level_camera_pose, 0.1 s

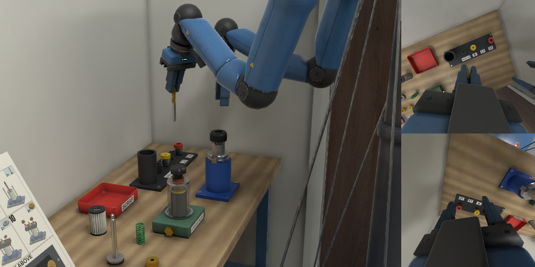R 67 420 1624, -5 100 2, 16 3 -99, 65. L -85 347 1488, -23 93 29, 79 0 61, 11. Camera 645, 0 31 95, 100 1 0
R517605656495600502516503401065 L479587622477593529579500561011

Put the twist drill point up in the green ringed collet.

L490585615479593528580500560000
